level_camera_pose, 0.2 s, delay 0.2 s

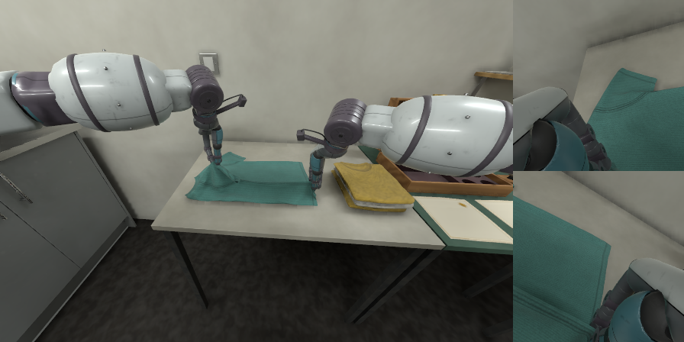R 202 379 464, -4 98 -20, 20 20 96, 0, tips 20 54 154, 29 69 156, 6 59 154. L -142 318 528, 10 98 -18, 45 -20 -87, 0, tips 20 -51 153, 29 -61 154, 5 -61 154. Base. Head 3 35. Camera 444, 0 57 82, 100 0 0
R551595366496598480520520596000t500500500i500500500m500500500 L465579382510598482545480413000t500500500i500500500m500500500 B500500500 E500500

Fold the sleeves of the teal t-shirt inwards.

R551597368495597477520524595000t505533485i500474489m501493495 L465586388512597480549477416000t505467485i499522490m502510495
